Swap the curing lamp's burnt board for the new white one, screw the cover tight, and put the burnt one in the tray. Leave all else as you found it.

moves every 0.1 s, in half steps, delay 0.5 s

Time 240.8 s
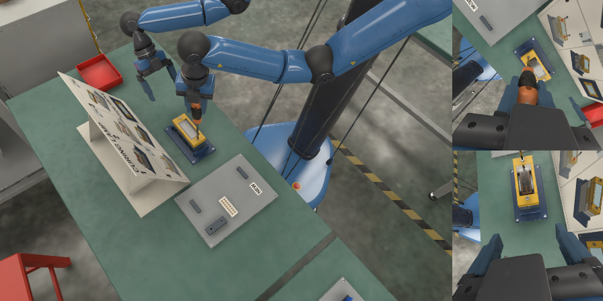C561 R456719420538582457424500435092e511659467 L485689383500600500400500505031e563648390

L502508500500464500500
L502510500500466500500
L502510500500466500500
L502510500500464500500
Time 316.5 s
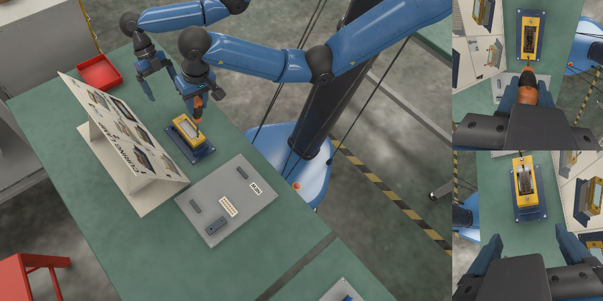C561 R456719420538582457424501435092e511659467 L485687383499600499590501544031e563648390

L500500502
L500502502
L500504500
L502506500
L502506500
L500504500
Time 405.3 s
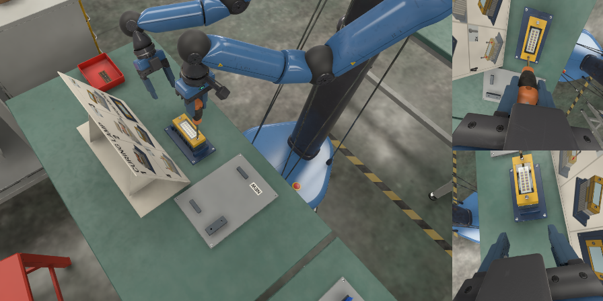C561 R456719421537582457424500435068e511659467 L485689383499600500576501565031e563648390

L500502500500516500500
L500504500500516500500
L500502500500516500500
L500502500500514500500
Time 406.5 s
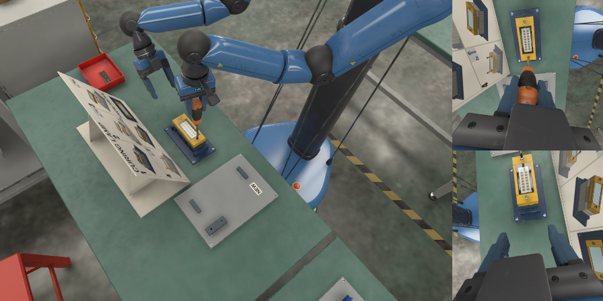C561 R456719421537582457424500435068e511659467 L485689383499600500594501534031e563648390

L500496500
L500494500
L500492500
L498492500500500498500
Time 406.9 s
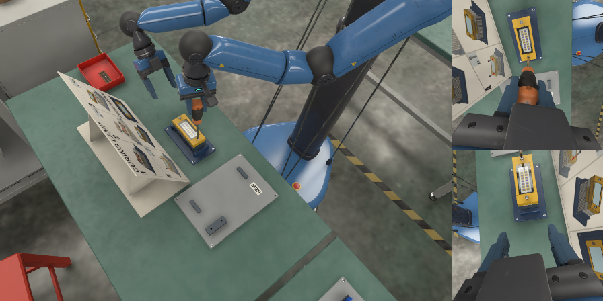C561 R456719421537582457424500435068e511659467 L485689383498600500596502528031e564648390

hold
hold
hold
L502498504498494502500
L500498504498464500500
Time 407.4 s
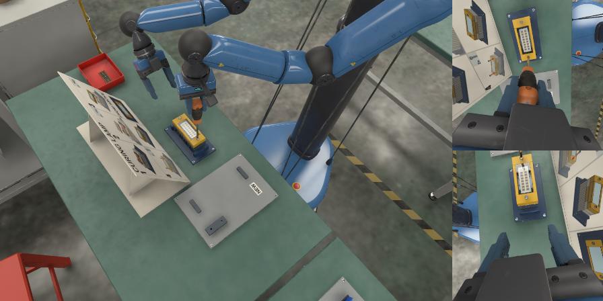C561 R456719421537582457424500435068e511659467 L485688383499600500596501528031e563648390

L500500500500432500500
L500500500500418500500
L500500500500416500500
L500498500500414500500
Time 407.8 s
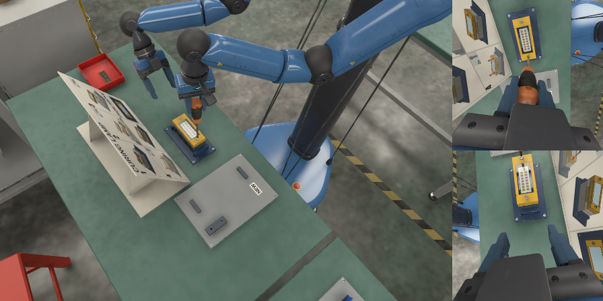C561 R456719421537582457424500435068e511659467 L485687383499600500596501529031e563648390

L500498500500414500500
L500500500500416500500
L504500500500416502500
L504498500500414502500
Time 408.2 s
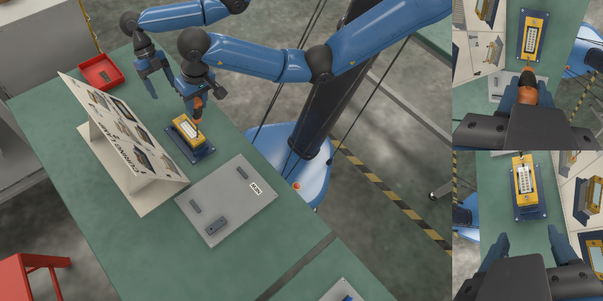C561 R456719421537582457424500435068e511659467 L485688383500600499569501572031e562647390

L502498496502414500500
L500498498502416500500
L500498500500416500500
L502498500500416500500
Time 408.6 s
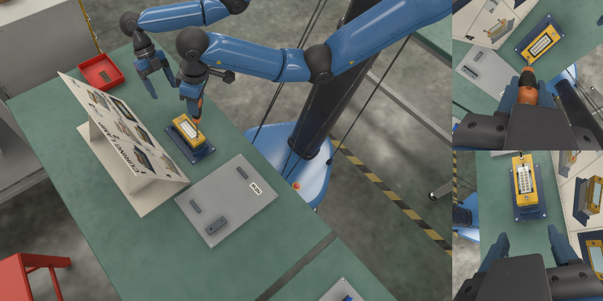C561 R456719421537582457424500435068e511659467 L484688383500600499511501599031e562647390

L500498502500414500500
L500500502500414500500
L500498500500422500500
L502498500500452500500
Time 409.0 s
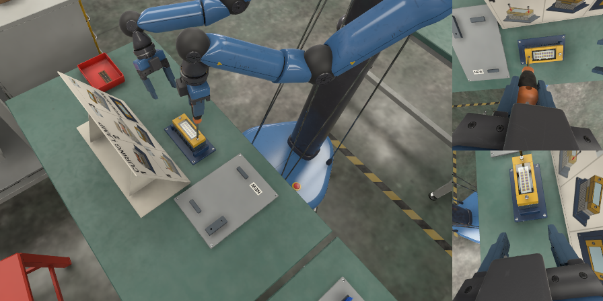C561 R456719421537582457424500435068e511659467 L485687383500600500449501586031e562647390

hold
L500500500500498500500
hold
hold
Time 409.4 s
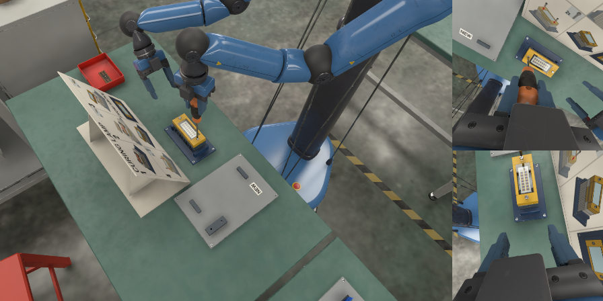C561 R456719421537582457424500435068e511659467 L485687383501600500407501537031e562647390

hold
L502498502
hold
hold
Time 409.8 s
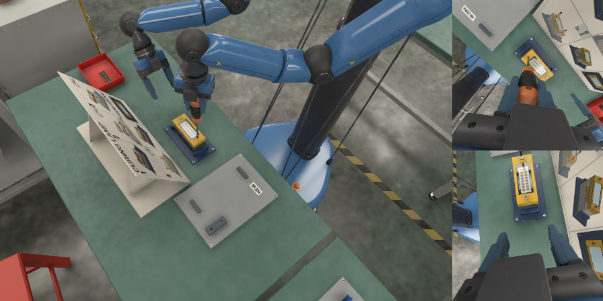C561 R456719421537582457424500435068e511659467 L485687383501600500403501524031e562647390

L502500502
L500500502500498500500
L500498502
hold
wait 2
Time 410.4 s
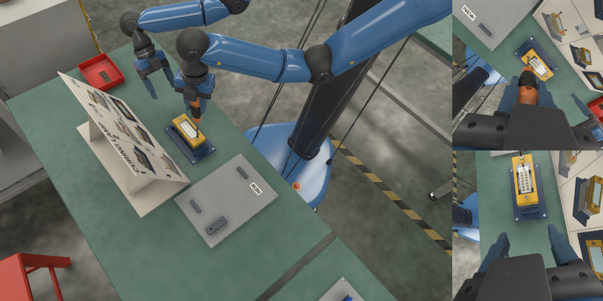C561 R456719421537582457424500435068e511659467 L485687383501600500403501524031e562647390

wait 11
L502500498
L502502498
L500504500
L500504500
L500504500
L500506500
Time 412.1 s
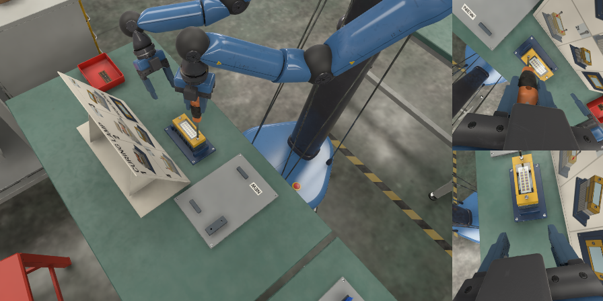C561 R456719421537582457424500435068e511659467 L485687383501600500403501523031e562647390

L502506500
hold
hold
hold
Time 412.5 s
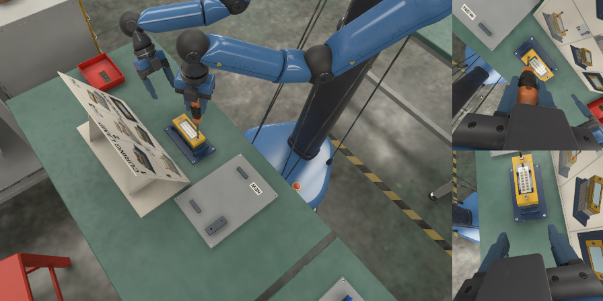C561 R456719421537582457424500435068e511659467 L485688383501600500403501523031e562647390

L500504500
hold
hold
hold
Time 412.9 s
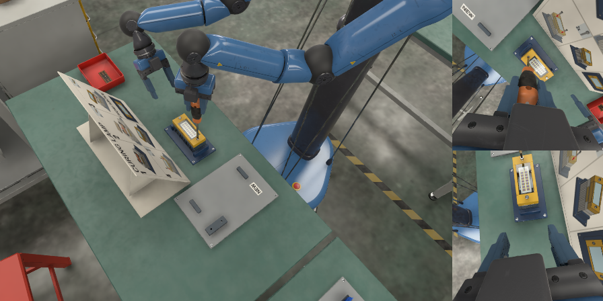C561 R456719421537582457424500435068e511659467 L485688383500600500403500523031e562647390

L502506500
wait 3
L498498500
L498496500
L498494500
L502494500
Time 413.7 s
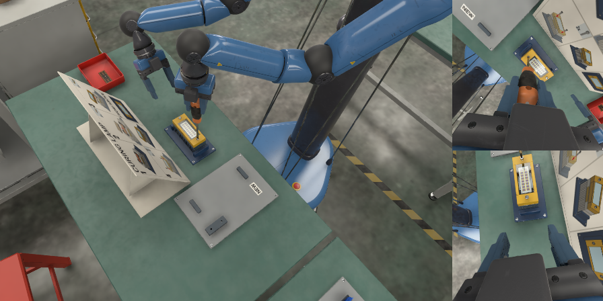C561 R456719421537582457424500435068e511659467 L485688383501600500403501523031e562647390

L502494500
hold
hold
hold
L500498500500482500500
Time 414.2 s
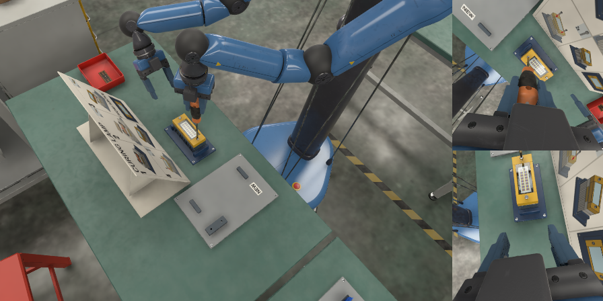C561 R456719421537582457424500435068e511659467 L485688383501600500403501523031e562647390

L500498500500450500500
L500498502500430500500
L500498502500424500500
L500498500500442500500
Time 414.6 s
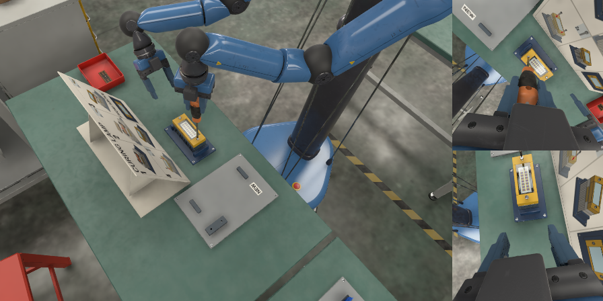C561 R456719421537582457424500435068e511659467 L485687383501600500403501523031e562647390

L500500500500472500500
hold
hold
hold
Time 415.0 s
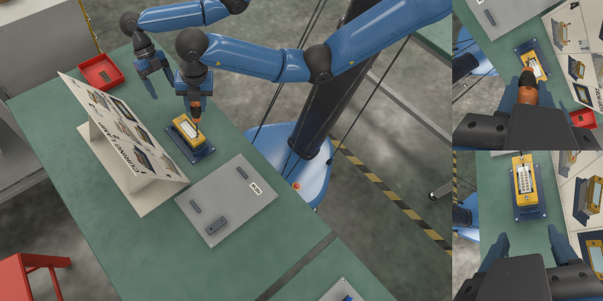C561 R456719421537582457424500435068e511659467 L485687383501600500401501484031e562647390

hold
L502498500
hold
hold
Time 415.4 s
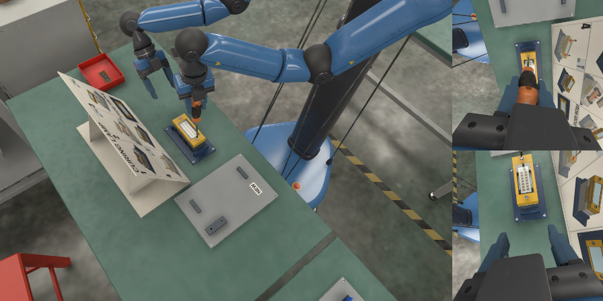C561 R456719421537582457424500435068e511659467 L485687383501600500406501465031e562647390

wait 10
L502498502
hold
hold
hold
hold
hold
hold
L500500500
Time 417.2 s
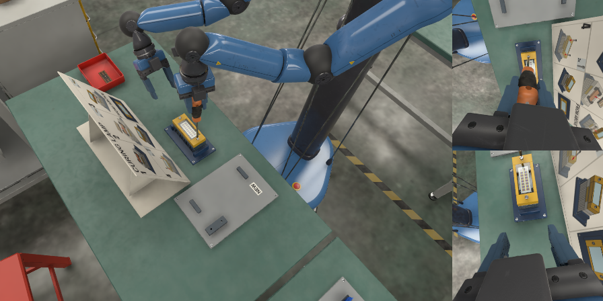C561 R456719421537582457424500435068e511659467 L485687383501600500406501465031e562647390

L500502500
L500504500
L502506500
L502506500
L500504500
L500502500
L500504500
hold
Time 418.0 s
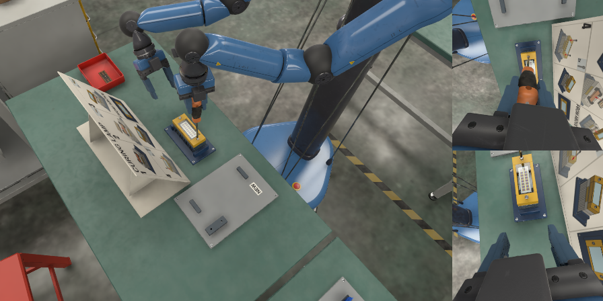C561 R456719421537582457424500435068e511659467 L485688383501600500406501465031e562647390

hold
hold
hold
hold
hold
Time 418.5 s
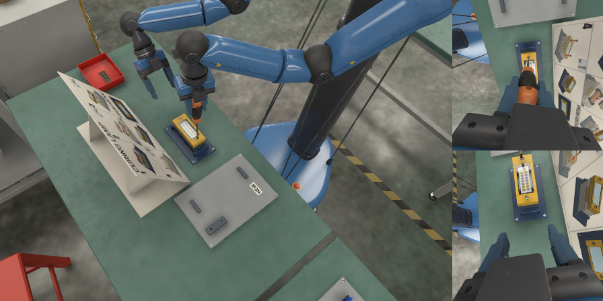C561 R456719421537582457424500435068e511659467 L485689383501600500406501465031e562647390

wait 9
L500502500
hold
L500500500
L504500500500502502500
L504500500500508502500
L500500500500510500500
L498500500500510498500
L500498500500512500500
L500500500500512500500
L500500500500512500500
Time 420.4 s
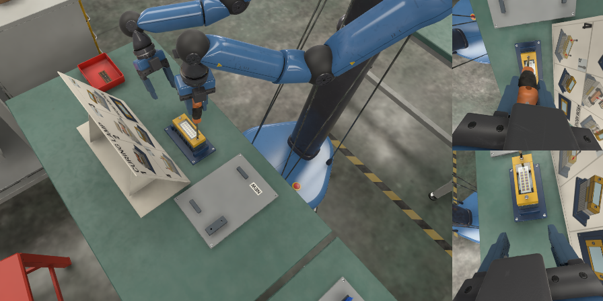C561 R456719421537582457424500435068e511659467 L485689383500600501406500467031e563648390

L500500500500512500500
L500500500500512500500
L500500500500510500500
L500500500500510500500
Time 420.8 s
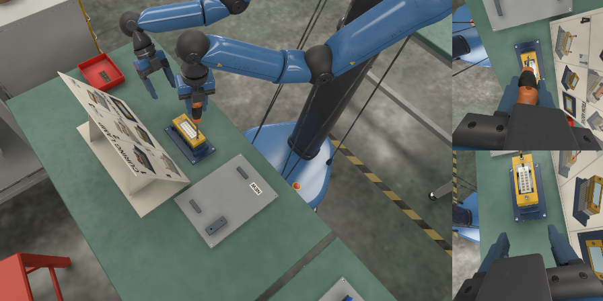C561 R456719421537582457424500435068e511659467 L485689383501600500403501475031e562647390

L500500500500512500500
L500500500500512500500
L500500500500510500500
L500500500500510500500
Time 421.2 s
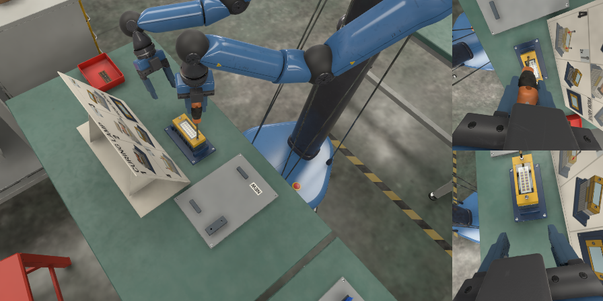C561 R456719421537582457424500435068e511659467 L485689383501600500401501484031e562647390

L500500500500512500500
L500500500500512500500
L500500500500512500500
L504500500500512502500
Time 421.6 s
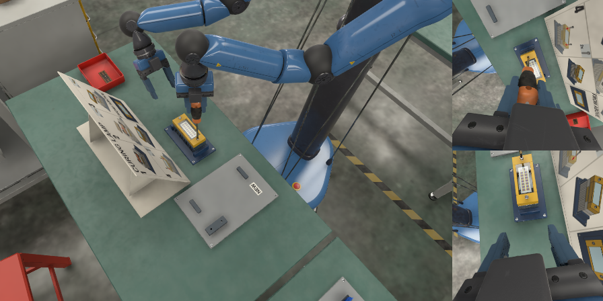C561 R456719421537582457424500435068e511659467 L485689383501600500400501493031e562647390

L504500500500510502500
L500500500500510500500
L498500500500512498500
L500500500500512500500
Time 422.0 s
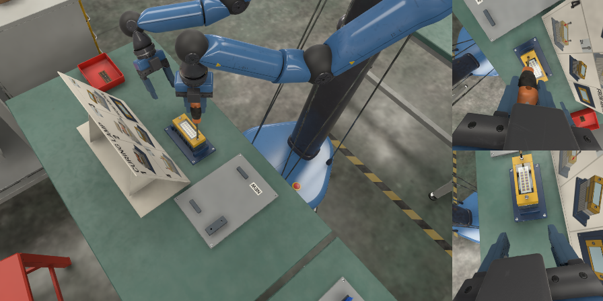C561 R456719421537582457424500435068e511659467 L485689383501600500400501502031e562647390

L500500500500510500500
L500500500500510500500
L500500500500512500500
L500500500500512500500
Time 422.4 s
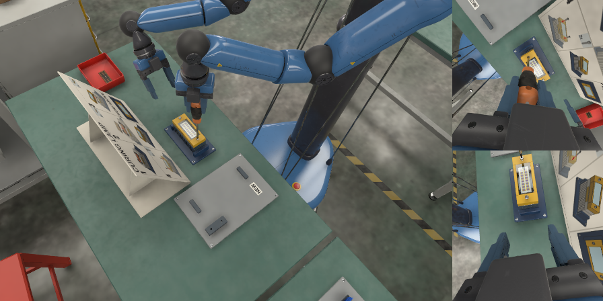C561 R456719421537582457424500435068e511659467 L485689383501600500401501510031e562647390

L500500500500512500500
L500500500500510500500
L500500500500510500500
L500500500500512500500
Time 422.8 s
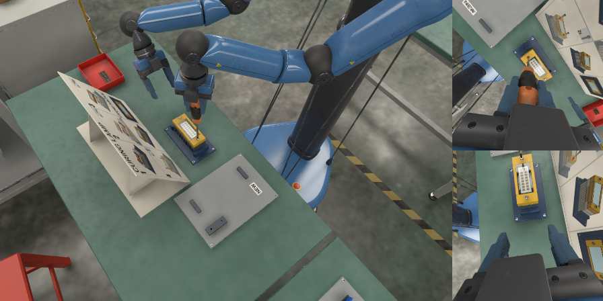C561 R456719421537582457424500435068e511659467 L485689383501600500402501519031e562647390

L500500500500512500500
L500500500500510500500
L500500500500510500500
L504500500500512502500
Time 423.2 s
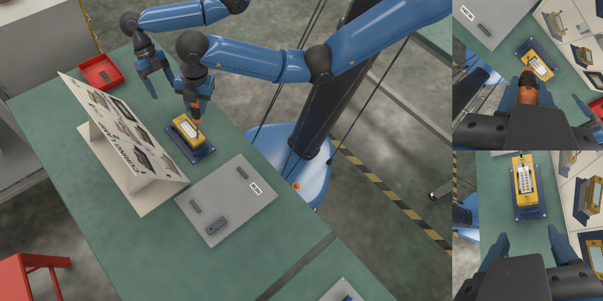C561 R456719421537582457424500435068e511659467 L485689383501600500404501527031e562647390

L504500500500512502500
L500500500500512500500
L498500500500512498500
L500500500500510500500
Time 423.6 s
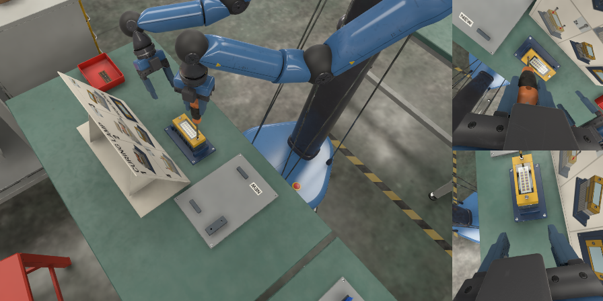C561 R456719421537582457424500435068e511659467 L485689383501600500406501535031e562647390

L500500500500510500500
L500500500500512500500
L500500500500512500500
L500500500500510500500
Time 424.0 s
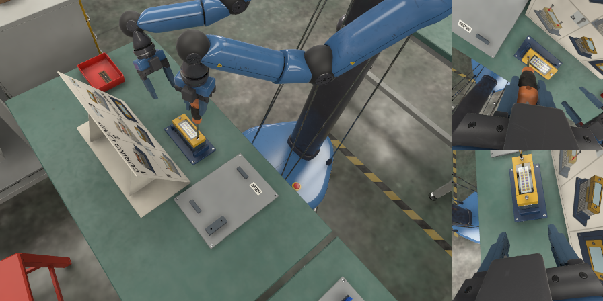C561 R456719421537582457424500435068e511659467 L485689383501600500410501544031e562647390

L500500500500510500500
L500500500500512500500
L500500500500512500500
L500500500500512500500
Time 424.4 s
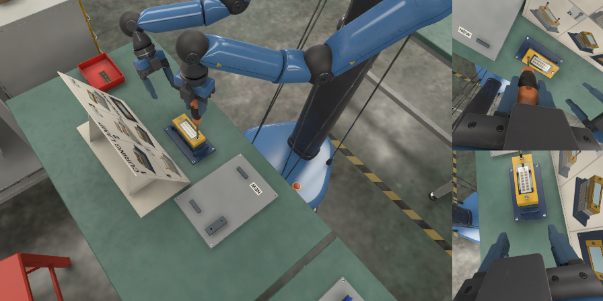C561 R456719421537582457424500435068e511659467 L485689383501600500414501551031e562647390

L500500500500512500500
L500500500500510500500
L500500500500510500500
L504500500500512502500
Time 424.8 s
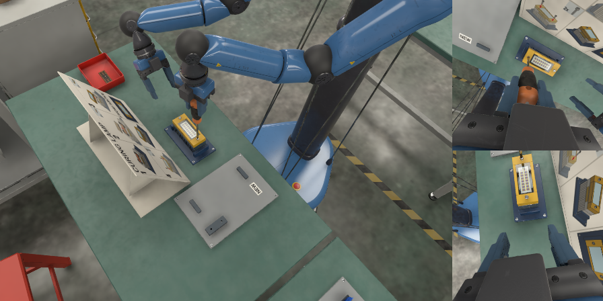C561 R456719421537582457424500435068e511659467 L485689383501600500419501559031e562647390

L504500500500512502500
L500500500500510500500
L498500504498510498500
L500500504498512500500
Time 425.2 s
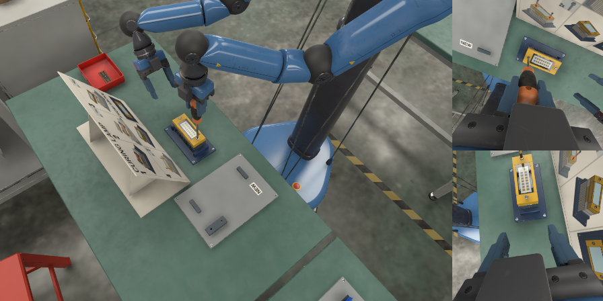C561 R456719421537582457424500435068e511659467 L485689383501600500424501565031e562647390

L500500500500512500500
L500500498502512500500
L500500498502512500500
L500498500500510500500
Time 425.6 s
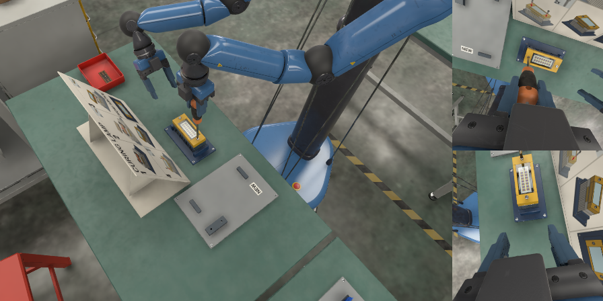C561 R456719421537582457424500435068e511659467 L485689383501600499430501571031e562647390

L500500500500510500500
L500500500500512500500
L500500500500512500500
L500500500500510500500
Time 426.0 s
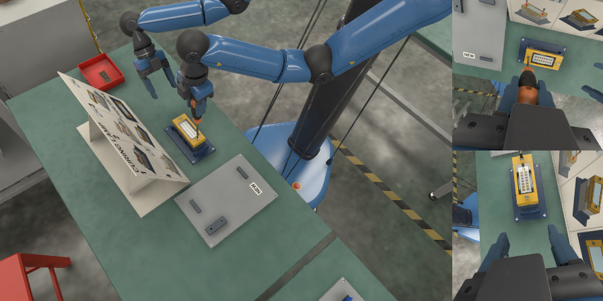C561 R456719421537582457424500435068e511659467 L485689383501600499437501578031e562647390

L500500500500510500500
L500500500500512500500
L500500500500512500500
L500500500500512500500
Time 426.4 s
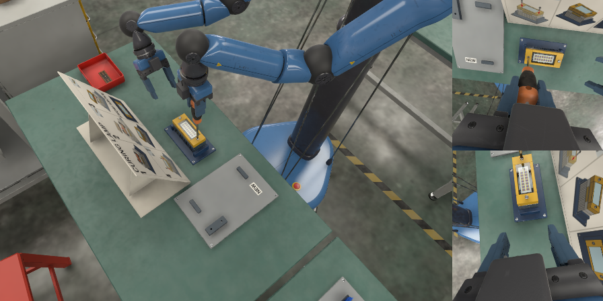C561 R456719421537582457424500435068e511659467 L485689383501600499444501583031e562647390

L500500500500512500500
L504500500500510502500
L504500500500510502500
L500500500500512500500
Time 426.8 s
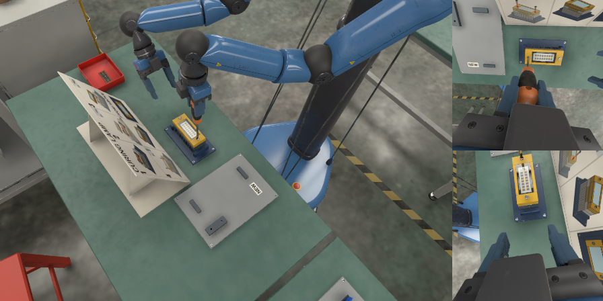C561 R456719421537582457424500435068e511659467 L485689383501600499451501587031e562647390

L498500500500512498500
L500500500500510500500
L500500500500510500500
L500500500500512500500
